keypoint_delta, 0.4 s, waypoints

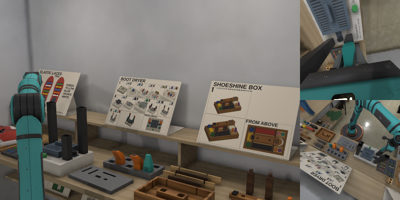R -615 456 1725, 0 100 0, -56 0 -83, 33. Camera 1461, 0 19 98, 100 0 0

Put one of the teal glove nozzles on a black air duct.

R500505500482501472519501527
